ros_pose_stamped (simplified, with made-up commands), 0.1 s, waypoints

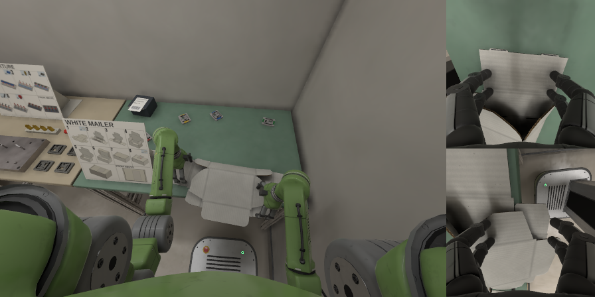R 311 -147 902, 9 17 -98, -99 7 -8, 99, tips 18 -58 146, 18 57 146, -18 58 146, -18 -57 147. L 443 217 879, -1 -9 -100, 100 -4 -1, 98, tips 18 57 147, 18 -57 147, -18 -58 146, -18 57 146. Base. Head 4 56. Camera 98 4 1602, 56 4 -83, 7 -100 0
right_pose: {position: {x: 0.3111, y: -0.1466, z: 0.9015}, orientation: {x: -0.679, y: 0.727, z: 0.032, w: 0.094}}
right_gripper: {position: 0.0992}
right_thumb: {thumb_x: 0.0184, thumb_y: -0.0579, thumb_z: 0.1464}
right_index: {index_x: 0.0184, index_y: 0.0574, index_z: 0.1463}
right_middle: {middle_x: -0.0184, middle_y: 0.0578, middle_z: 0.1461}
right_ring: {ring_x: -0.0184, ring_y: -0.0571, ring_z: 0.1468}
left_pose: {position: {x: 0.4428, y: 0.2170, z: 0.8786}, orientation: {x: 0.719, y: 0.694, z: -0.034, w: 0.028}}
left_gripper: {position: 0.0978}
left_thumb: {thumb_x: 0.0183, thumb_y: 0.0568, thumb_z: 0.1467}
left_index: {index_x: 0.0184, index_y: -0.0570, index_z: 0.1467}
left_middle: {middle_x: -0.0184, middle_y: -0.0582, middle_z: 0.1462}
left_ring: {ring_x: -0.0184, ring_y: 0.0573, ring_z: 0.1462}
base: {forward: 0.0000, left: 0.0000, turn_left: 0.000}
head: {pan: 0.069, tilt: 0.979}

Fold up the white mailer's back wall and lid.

right_pose: {position: {x: 0.3123, y: -0.1463, z: 0.8988}, orientation: {x: -0.680, y: 0.727, z: 0.035, w: 0.088}}
right_gripper: {position: 0.0980}
right_thumb: {thumb_x: 0.0184, thumb_y: -0.0578, thumb_z: 0.1464}
right_index: {index_x: 0.0184, index_y: 0.0574, index_z: 0.1464}
right_middle: {middle_x: -0.0184, middle_y: 0.0569, middle_z: 0.1458}
right_ring: {ring_x: -0.0184, ring_y: -0.0516, ring_z: 0.1471}
left_pose: {position: {x: 0.4411, y: 0.2148, z: 0.8689}, orientation: {x: 0.717, y: 0.695, z: -0.038, w: 0.038}}
left_gripper: {position: 0.0834}
left_thumb: {thumb_x: 0.0186, thumb_y: 0.0533, thumb_z: 0.1475}
left_index: {index_x: 0.0184, index_y: -0.0411, index_z: 0.1478}
left_middle: {middle_x: -0.0184, middle_y: -0.0578, middle_z: 0.1462}
left_ring: {ring_x: -0.0184, ring_y: 0.0571, ring_z: 0.1462}
base: {forward: -0.0003, left: 0.0003, turn_left: 0.000}
head: {pan: 0.068, tilt: 0.978}
